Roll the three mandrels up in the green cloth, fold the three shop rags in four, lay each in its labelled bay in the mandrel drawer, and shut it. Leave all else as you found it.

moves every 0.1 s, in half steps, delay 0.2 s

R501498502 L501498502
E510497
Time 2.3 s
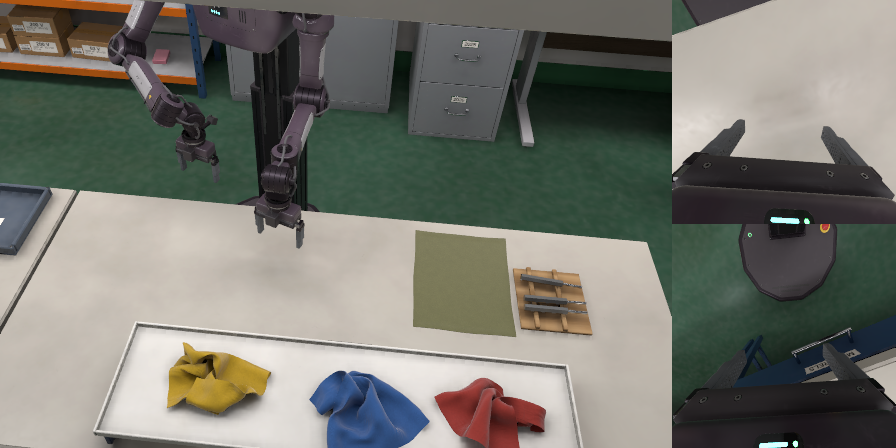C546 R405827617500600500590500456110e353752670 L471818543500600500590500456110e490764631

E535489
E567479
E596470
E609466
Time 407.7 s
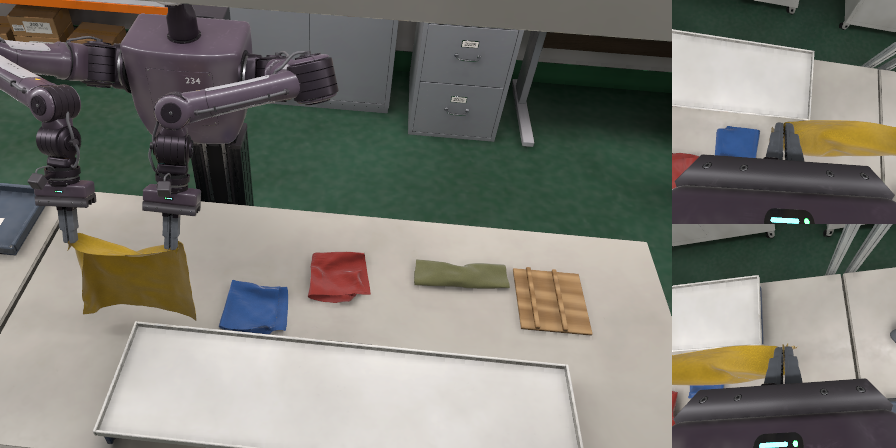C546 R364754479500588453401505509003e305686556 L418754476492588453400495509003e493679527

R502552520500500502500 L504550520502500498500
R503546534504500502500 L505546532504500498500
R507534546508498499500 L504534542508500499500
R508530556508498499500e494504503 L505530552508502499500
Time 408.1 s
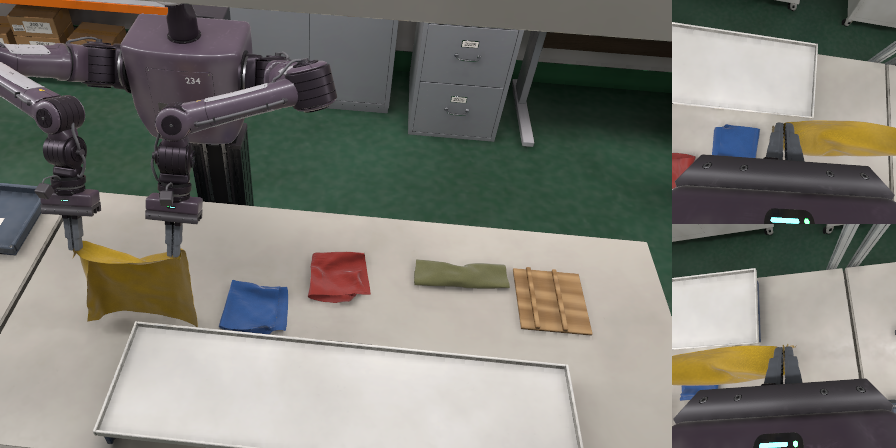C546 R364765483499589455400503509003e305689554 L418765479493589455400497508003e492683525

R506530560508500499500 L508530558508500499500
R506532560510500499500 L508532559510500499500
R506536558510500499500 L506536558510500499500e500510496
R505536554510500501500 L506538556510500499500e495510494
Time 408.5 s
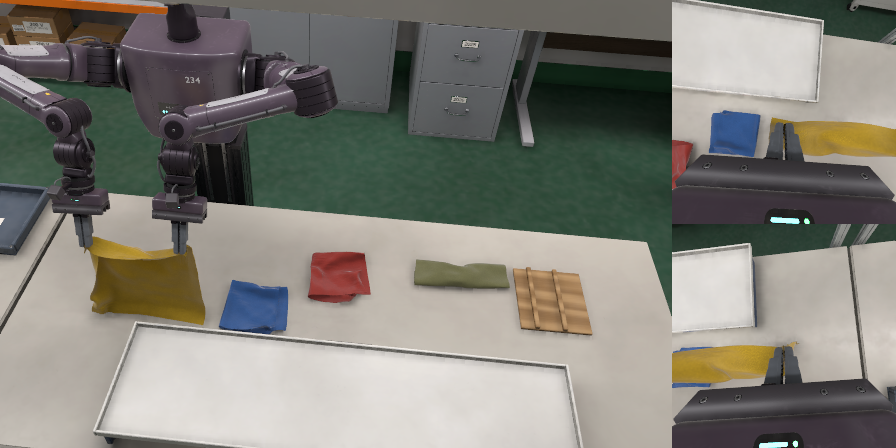C546 R365772495500592461400504509003e302691555 L419772491494592461400497509003e493685523

R505538554510500501500 L506540556510500499500e497516492
R505540552510498499500 L505540554512500499500e495518490
R505540552512498499500 L505542554512500499500e495520488
R505540554512500499500 L503540552510502499500e493520487
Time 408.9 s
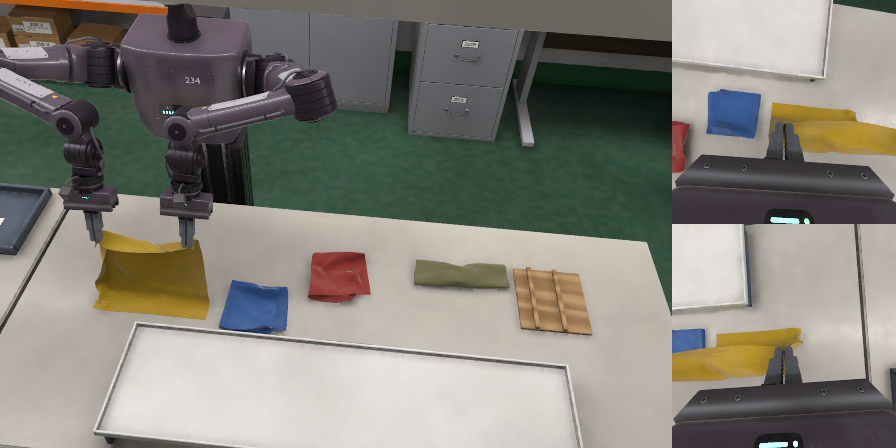C546 R366780505500594467400503509003e301694555 L420780501494594467400497508003e492688522

R507542554510500499500 L503540550510502499500e493522487
R507542554510500499500 L505540550510500499500e493522489
R505542552510500499500 L507540552510500499500e493524489
R505540554510500499500 L505540552512500499500e493524489
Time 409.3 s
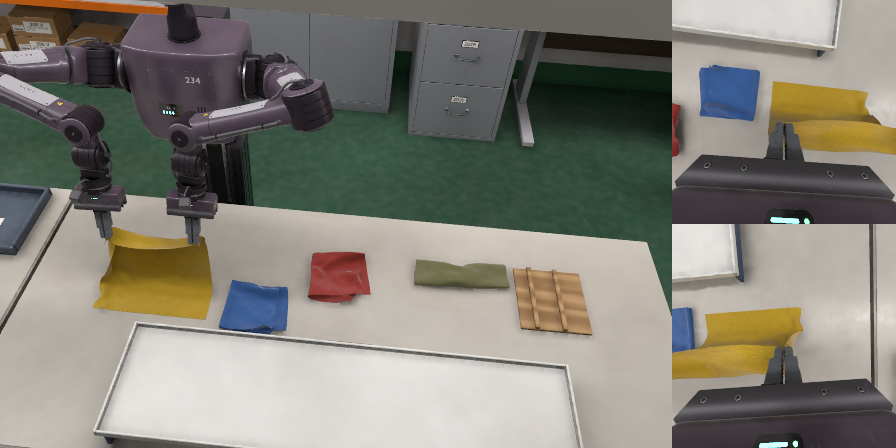C546 R367789517501597475400503509003e301698554 L421789512495597475400497509003e490692519

R505536552510500499500 L505538552510500501500e491524489
R506528544510498499500 L504532544508500499500
R505520532 L505522532506500499500
R502512518502500500500 L504510516
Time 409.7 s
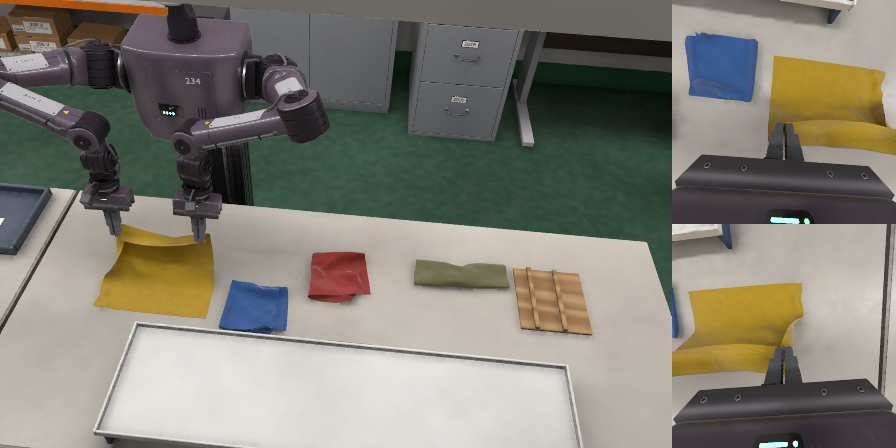C546 R368798528502598482400504509003e301701552 L422798523495598483400496509003e487697517

L503502506
R502498502
hold
hold
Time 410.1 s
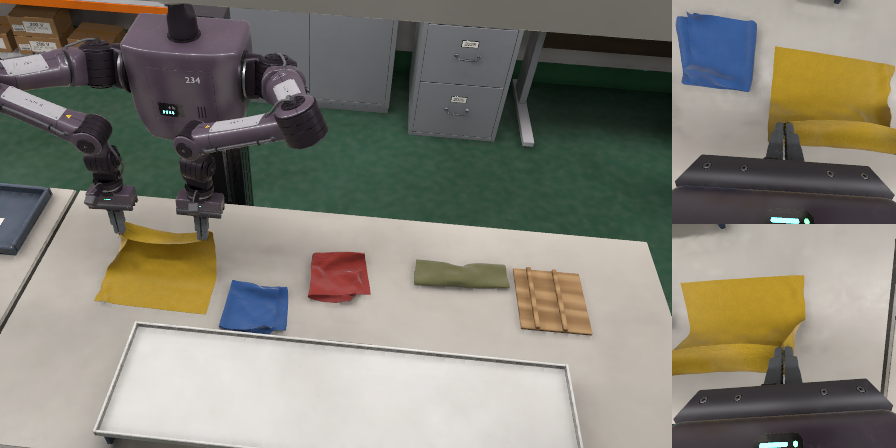C546 R369800531502599484400504509003e301702552 L422800526495599485400497509003e487698517

hold
R500498500 L500498500
R500498498 L500500500
L500500500
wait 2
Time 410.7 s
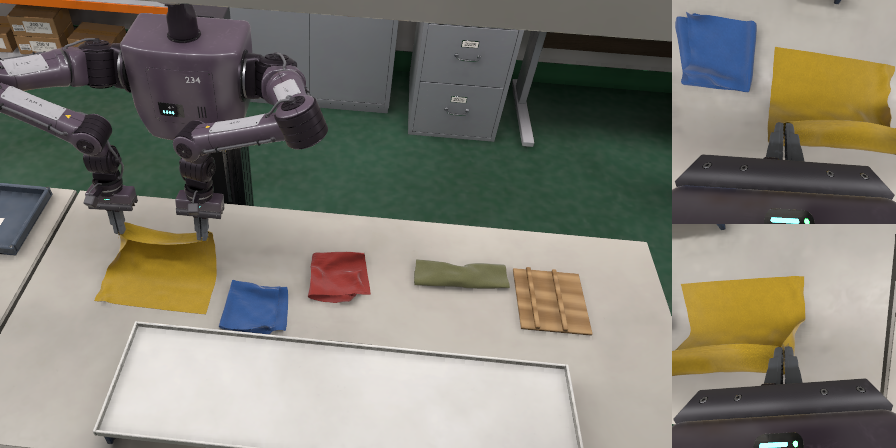C546 R368800530502599484400504509003e301702552 L422800526495599485400497509003e487698517

R499502494498494504500 L497504494
R494506482497488506500 L492510485498500500500
R491514471495480509500 L489514473496500500500
R488520465495474511500 L485518467496500500500
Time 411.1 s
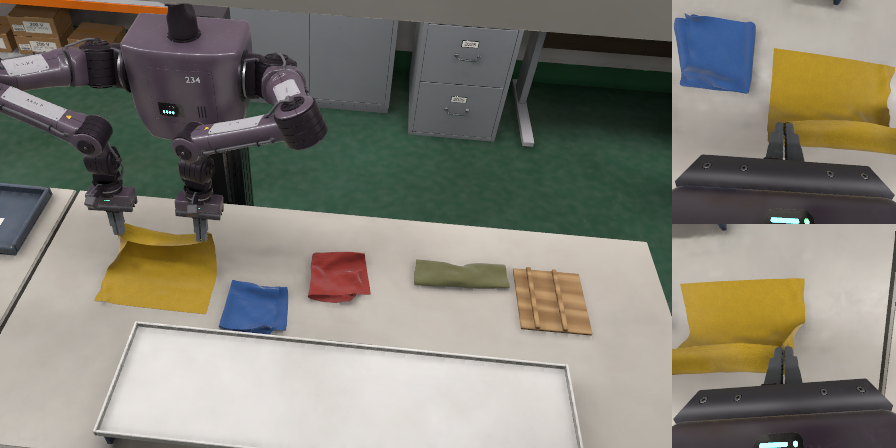C546 R368801528501599483400501504003e302702551 L421801524495599484400497509003e486699516

R486524461493472513500e515502484 L484520465496500500500
R488524461493474511500e515502484 L486520463494500501500
R490524463493478509500 L488522463
R491524467495482507500 L488526465496500500500
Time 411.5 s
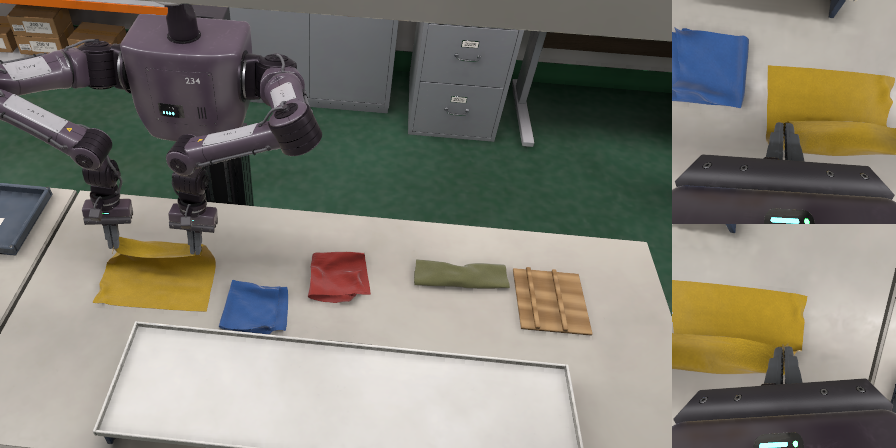C546 R365806519496598478401493484003e304703548 L418806515495598481400497509003e484702515

R491526469496488502500 L491526467
R495524466498494500500 L493524467498502500500
R497526466498496500500 L495526468498504500500
R497530468498496500500e503526492 L497528468
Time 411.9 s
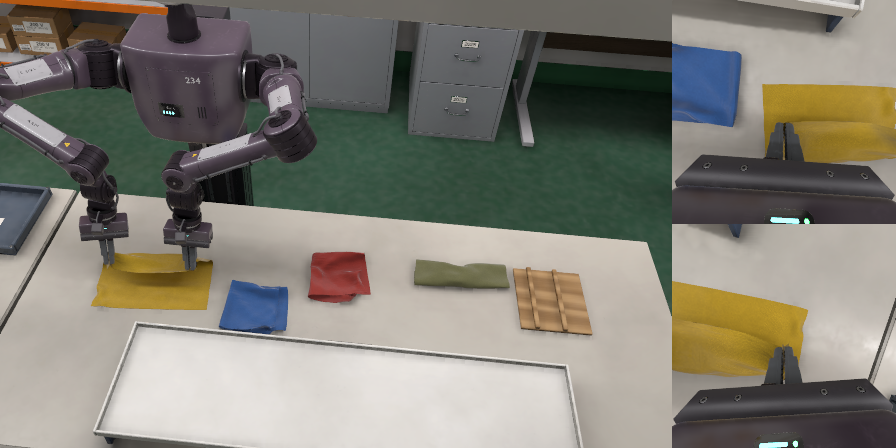C546 R363813510496597475404489475003e305706546 L415813506495598479401497510003e481706514

R497530472498494500500e498536496 L497528470498502500500
R499528474500496498500 L499528470498502498500
R501530472502506496500 L501528470
R505534471503516494500 L503530470500502498500e488514497
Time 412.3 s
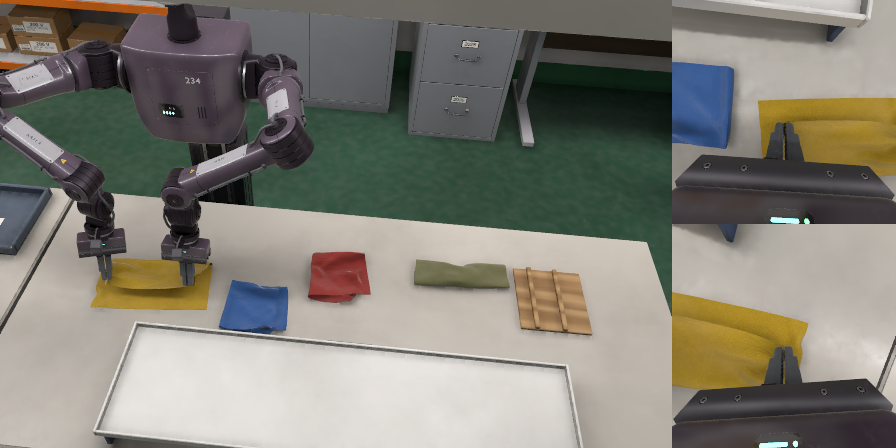C546 R362819504497597475405490472003e305712545 L414819500496598478401498511003e479710513

R510532475503524490500 L509536471e488516497
R510528481503526490500 L513536475500502498500
R511522487503522492500 L512528483
R507514493503516494500 L509518489502500500500
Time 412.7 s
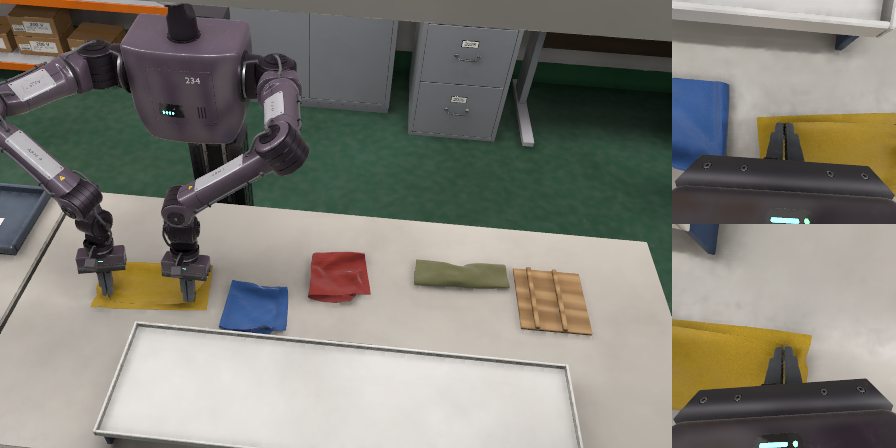C546 R363827498500598478401497487003e308717542 L416827493497598479401500513003e477713512

R504508498502508496500 L508510495
hold
hold
hold
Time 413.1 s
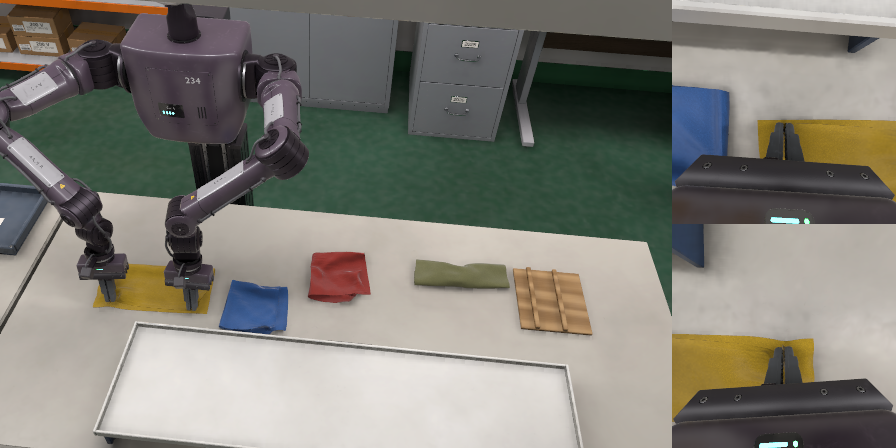C546 R364829497501598479400500495003e309719541 L417829491497598480401500513003e477715512

hold
R498498498500504500500 L500498500
R496498496500508500500 L498498496498498500500
R498500496500510500500 L498498496500496500500
R498502496500508500507 L498500498500496500506
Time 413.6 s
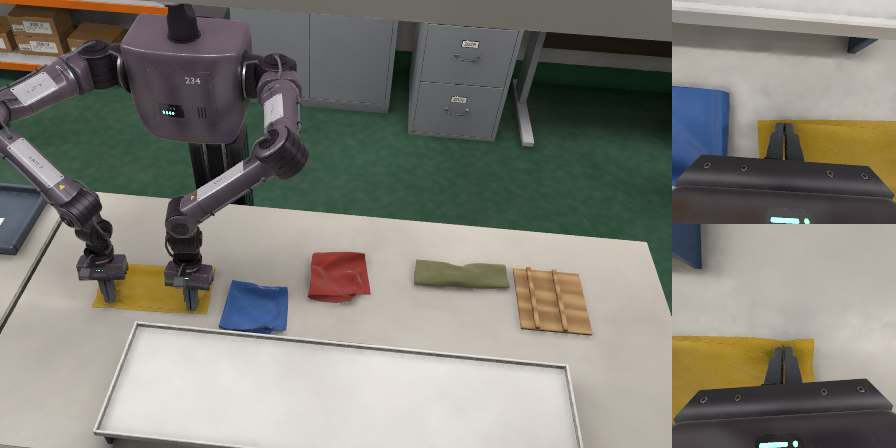C546 R363829496500598479400500499003e309719541 L416829491497598479401500512003e477715512

R498502498500504500500 L500500500
hold
hold
hold
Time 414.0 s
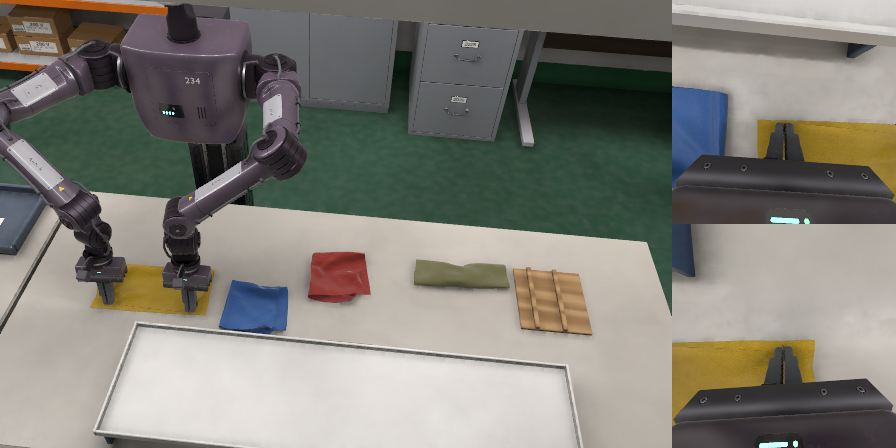C546 R363829496500598480400500501009e309720541 L416829490498598479401500511003e476715512

R502498502500500502497
hold
hold
hold
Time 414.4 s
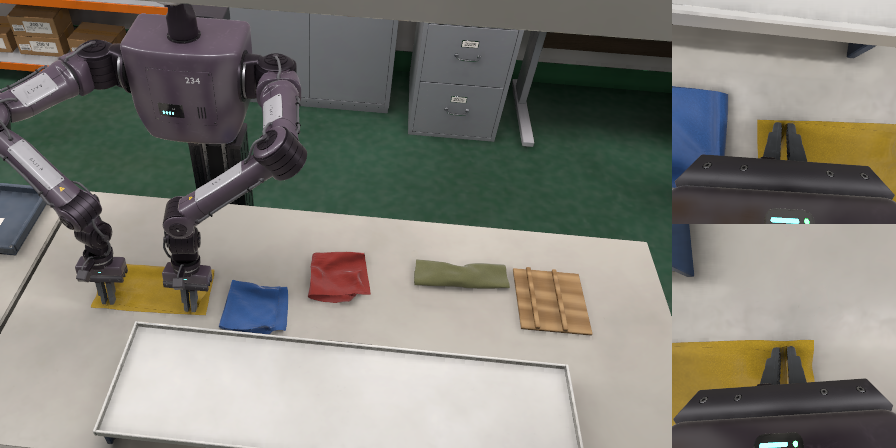C546 R363829496499598480400500502006e309720541 L416829490498598479401500511007e476715512

R500498502500500500506
hold
hold
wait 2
R500498502500500500506 L502498502500500500506
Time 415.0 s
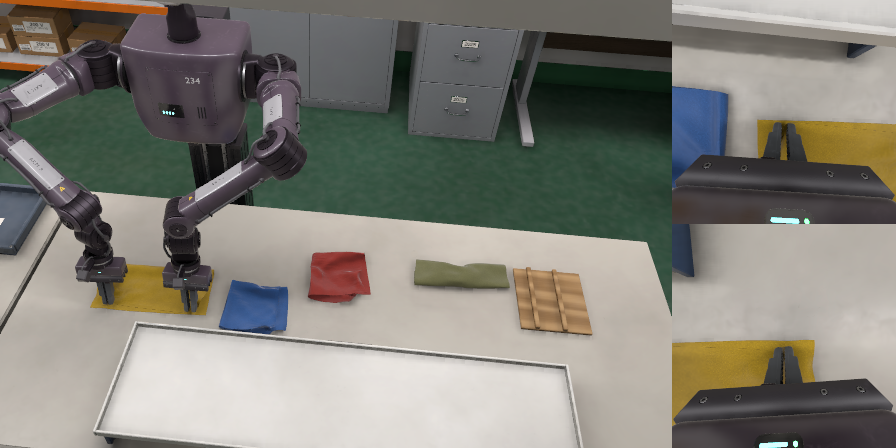C546 R363829496499598480400500502008e309720541 L416829490498598479401500511007e476715512

R498498502 L504498502
R496498502498500500505 L506498499500500500511
R494498503 L508498499
R494498503500500500506 L508498501500500500506
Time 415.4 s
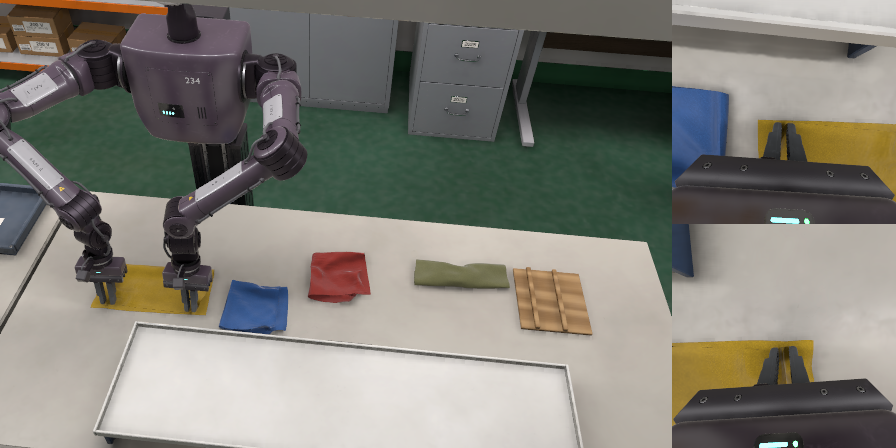C546 R362829496499598480400500502019e309720541 L416829490498598479401500511018e476715512

R494498503 L506500501
R496500502500500500506 L506500501500500500505
R496500502 L506498501
R494498501500500500505 L508498501500500500505
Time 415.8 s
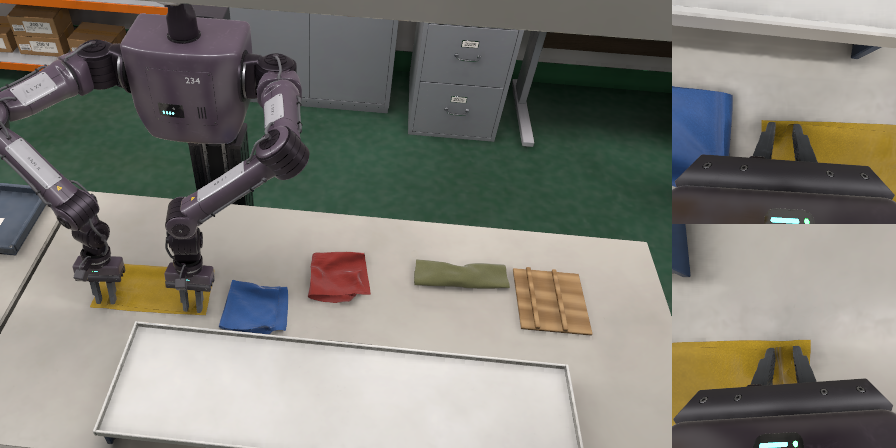C546 R361829496500598479400500501031e308720542 L418829490498598480401500510029e478715512

R494498503 L508498501
R494498503500500500506 L506498501500500500506
R494498503 L506498501
R494498501 L506498501
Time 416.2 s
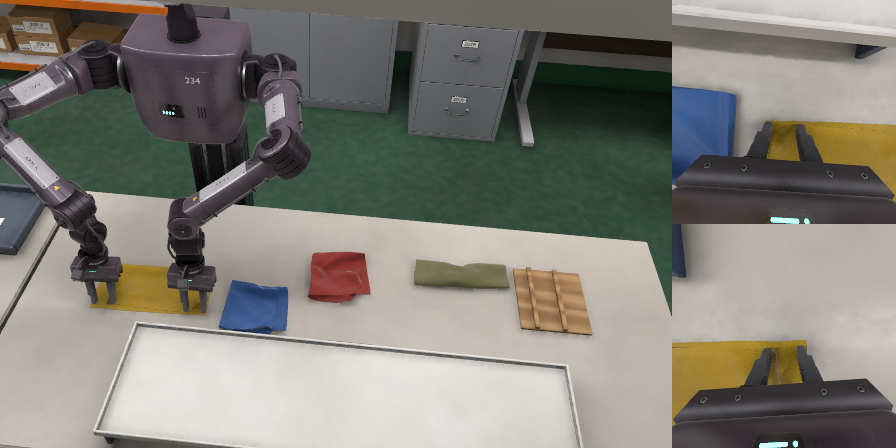C546 R359829496500598480400500501042e307720543 L419829490498598480401500511040e479715512

R494498503 L508498501
R496494502 L508496499
R498484502496502500500 L504486500502500500500e508502501
R498470504492502501503 L502472500506498499504e516506502
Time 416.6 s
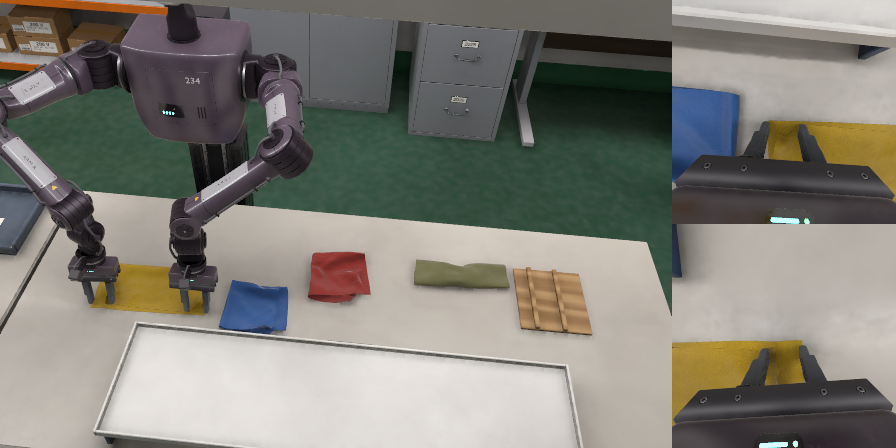C546 R358829496500598480400500502042e306719544 L421829490498598480401500511040e480714513

R499454508490504501500 L506454499510498499500
R499442508488504501504 L506444497512498499506
R499448506490504501500 L504450498510498499500
R498464502494502501500 L504464500506498499500
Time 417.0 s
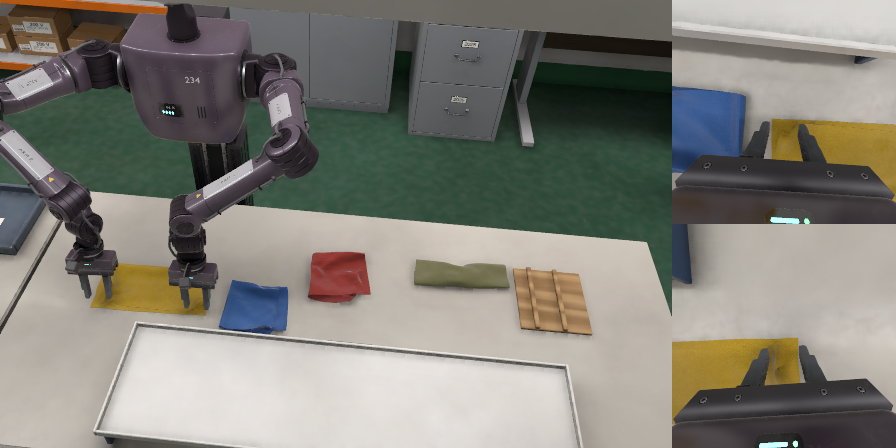C546 R358822497499596474400500504042e302715548 L421822489499599485400500510040e483712513

R500482500496502500500 L502480502504500500500
R502494500498500500500
hold
L502500502
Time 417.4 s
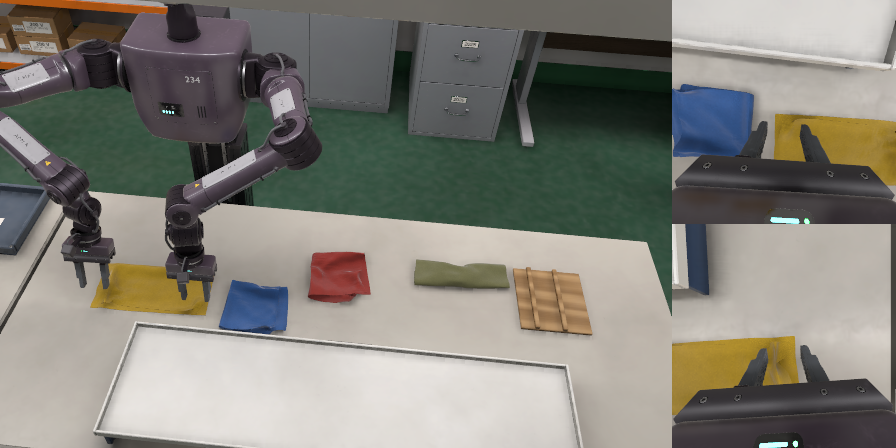C546 R357815497498595469400500506046e300714550 L421815489499599490400500509046e484710514

hold
hold
R514496515498500500504 L487500507506498499504
R529494529494500501500 L467500515512496499505
R543496544490500501500 L448502523518496500500
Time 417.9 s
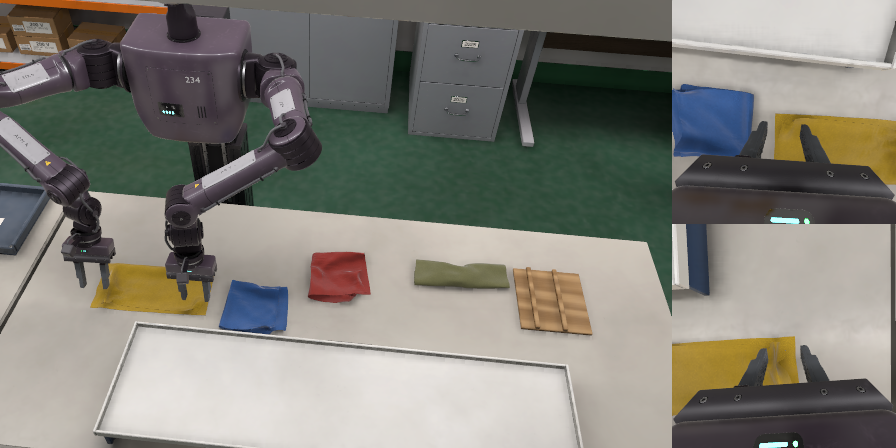C546 R357815497498595469400500505046e301714550 L421815489499600490400500509046e483710513

R554498553488500501506e524506475 L436504527522496500500
R560498556488500501500e537506464 L434508525520496498500
R562502552488500501500e544512457 L438514522514498499500e428522499
R562514540488500501500e555522450 L442520518510498501500e434520503
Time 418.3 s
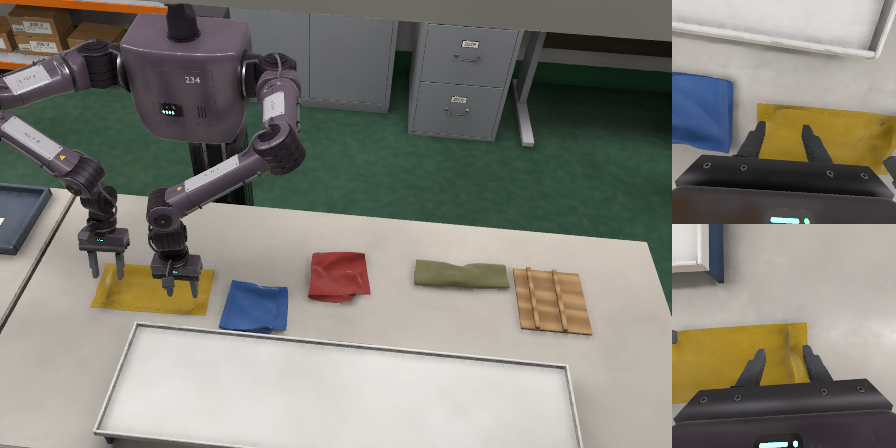C546 R369815508498592461400500505052e305715545 L407817494501600506400500505051e470714512

R563524528490498501500e565530449 L443524516508498501500e436524506
R563532522494498501500e570538453 L449530515508498499500
R560530518494498501500e568540461 L453528511506498499500
R546528513494498501500e554534474 L467524507
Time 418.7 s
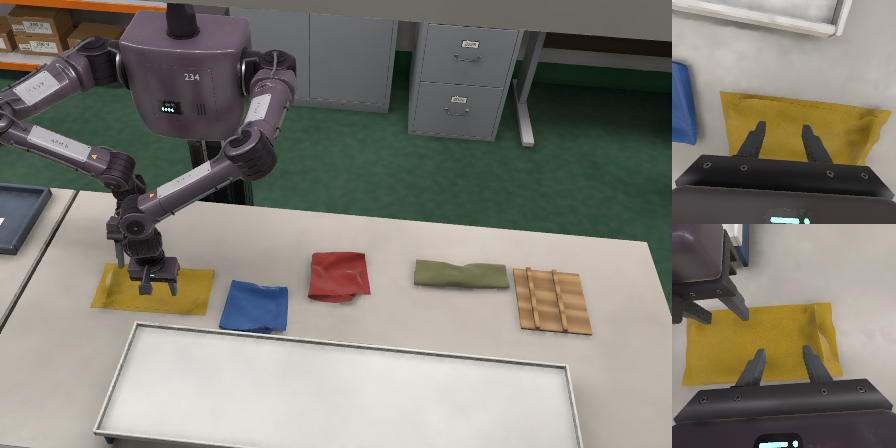C546 R381819515498589455400500504052e319721534 L396822497501599513400500504051e455720513

R527528511e533526487 L484522506
R513528507498500500500 L494522505500500502500
R504526504 L498522504
R502520504 L500520502500500500500
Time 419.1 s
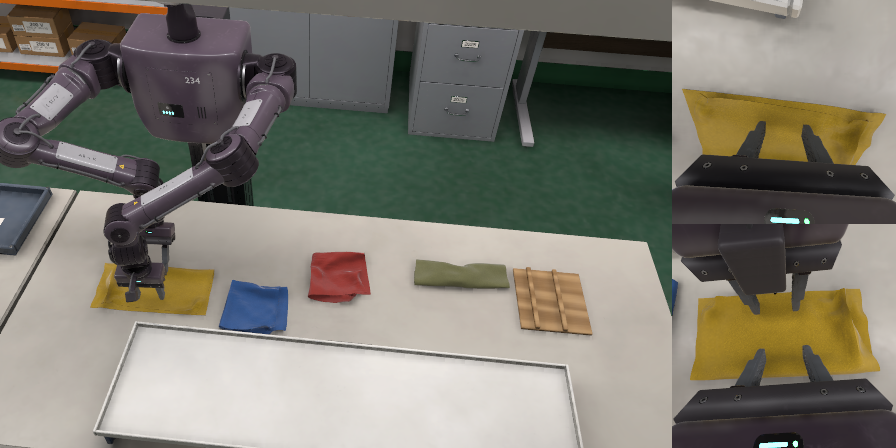C546 R389825517498588452400500504052e328728530 L389827498501599515400500503051e449724515

R502514504 L502514502
L502508502
hold
hold
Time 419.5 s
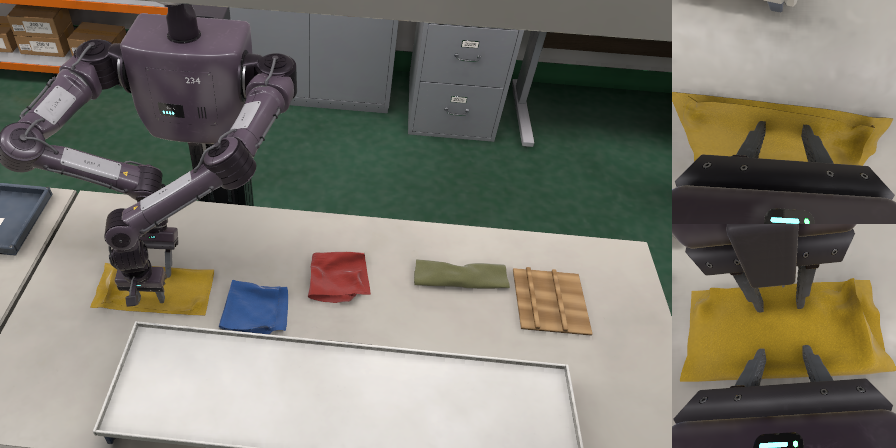C546 R389829517498587451400500504052e328730530 L389830498500599515400500503051e448726515

R500502502502500500494 L502508502500500500495
hold
R500502502500500500500
hold
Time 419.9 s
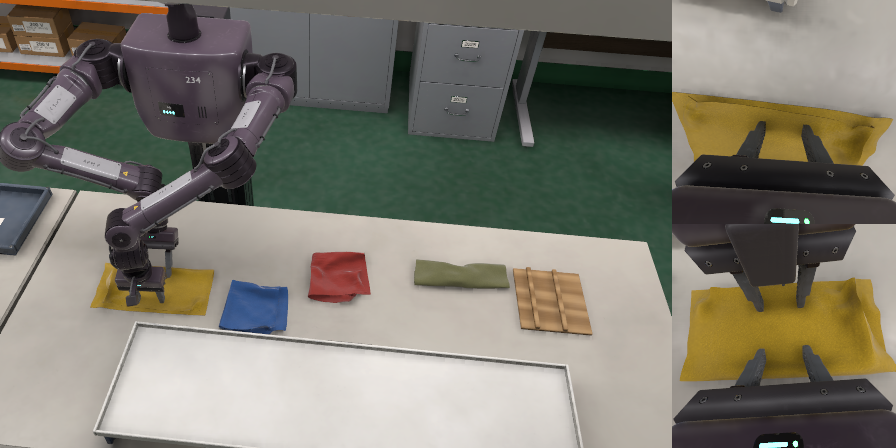C546 R389829517498588452400500504052e328730530 L389830498500599515400500503047e448726515

hold
hold
R500502502502500500494 L504508504500500500494
hold
hold
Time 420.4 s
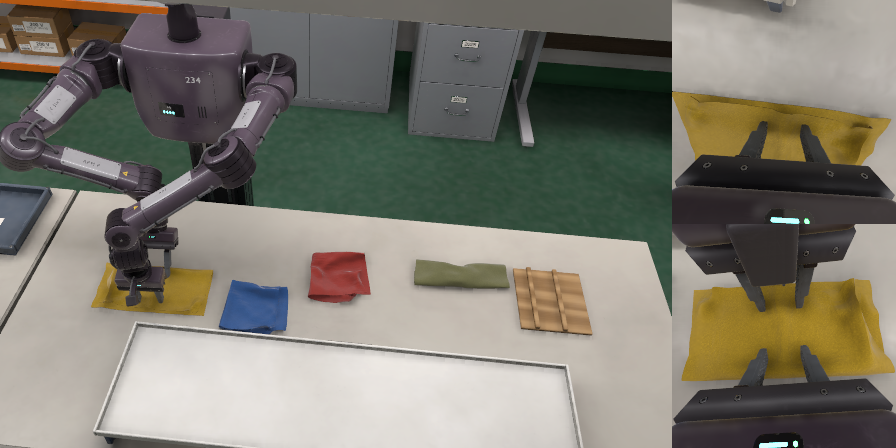C546 R389829517498587452400500504041e328730530 L389830498500599515400500503041e448726515

hold
R500502502500500500495 L504508502502500500494
hold
hold
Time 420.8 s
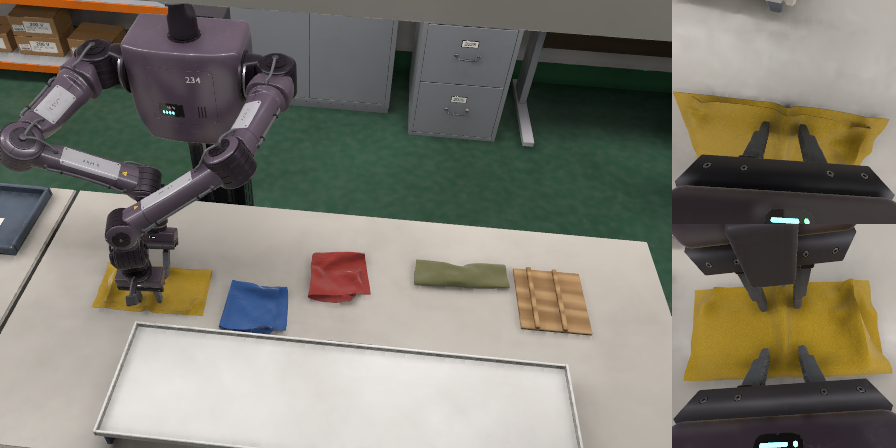C546 R389829517498587451400500504036e328730530 L389830498500599515400500503036e448726515

hold
R500502502500500500494 L504508502500500500494
hold
hold
hold
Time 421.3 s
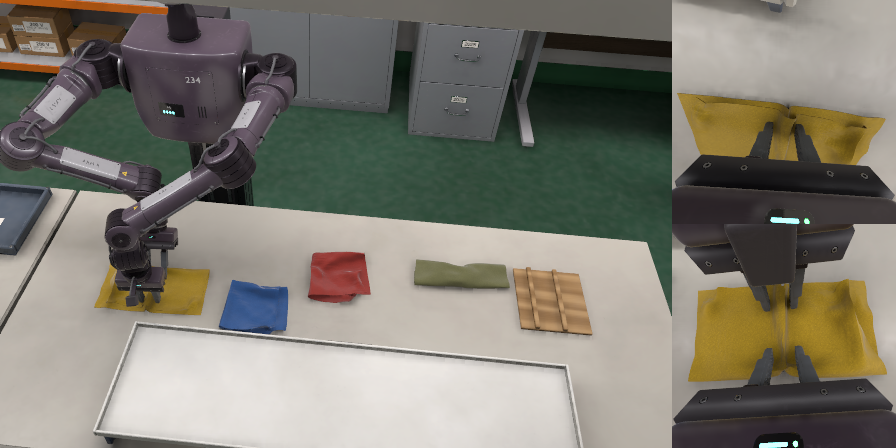C546 R389829517498587451400500504030e328730530 L389830498500599516400500503030e448726515

R502502504502500502494 L504508504500500500494
hold
hold
hold
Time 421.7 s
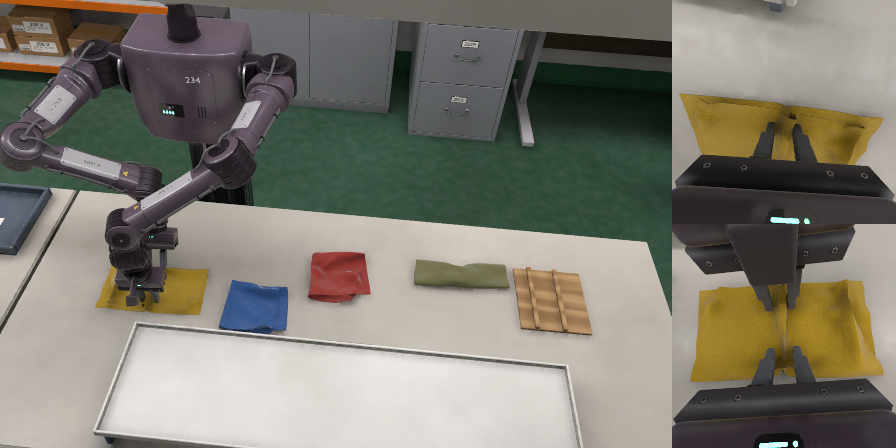C546 R389829517498587451400500504024e329730530 L389830498500599515400500503025e448726515

R500502502500500500495 L504508502500500500494
hold
hold
R500502502502500500493 L502508502500500498494
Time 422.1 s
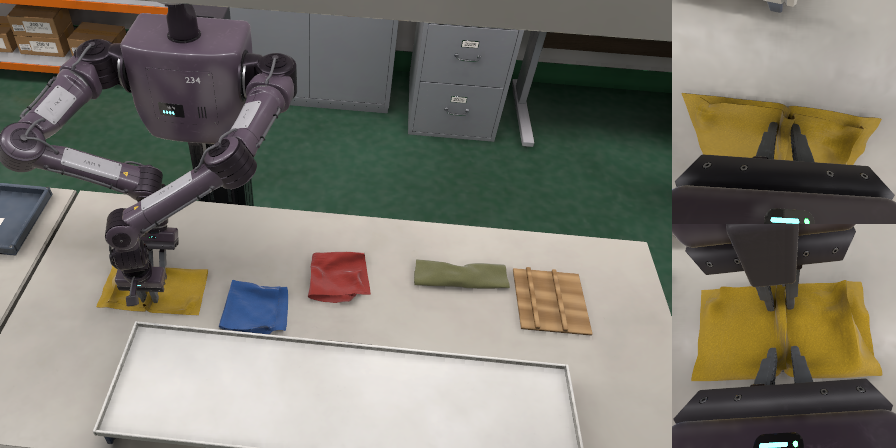C546 R389829517498587451400500504020e328730530 L389830498500599515400500503019e448726515

hold
hold
R500502504500500500495 L504508504500500500495
hold
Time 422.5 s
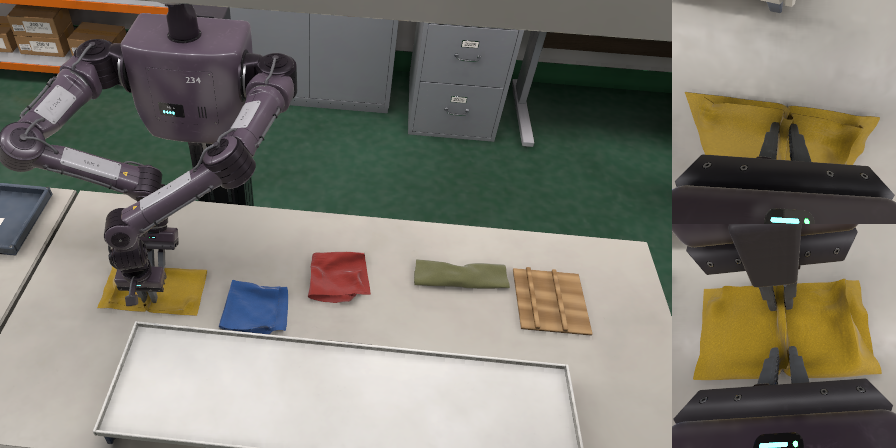C546 R389829517498587451400500504014e328730530 L389830498501599515400500503014e447726516

hold
R500502504502500500497 L504508504502500500494
hold
L504508502
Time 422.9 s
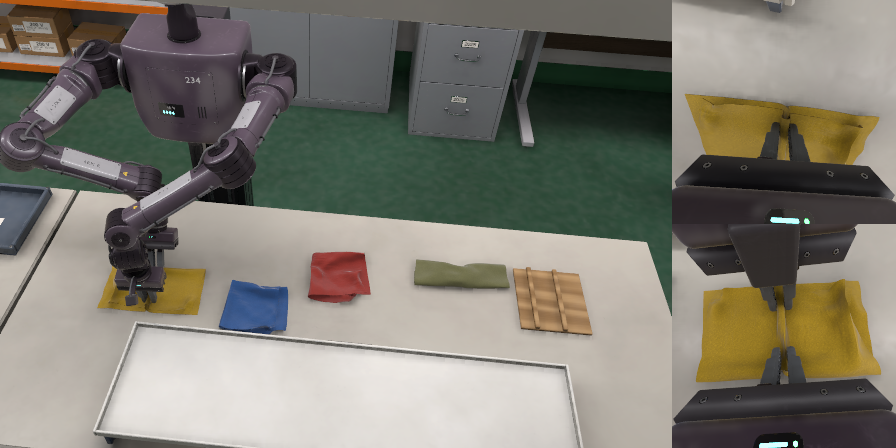C546 R389829517498587451400500504006e328730530 L388830498501599515400500503012e448726515

hold
hold
R500504504502500502490
hold
hold
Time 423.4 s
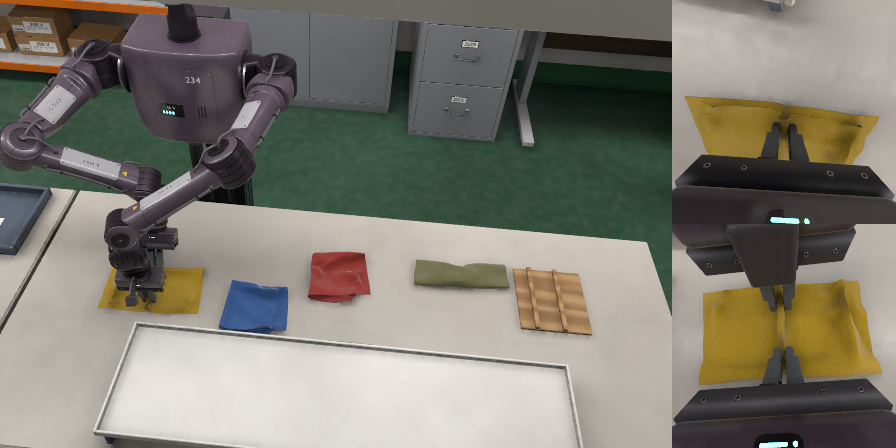C546 R389829517498587451400500504003e328730530 L388830498501599516400500503012e448726515

R501504506502498500500
hold
hold
R501502508502500502509 L504506502500500502509
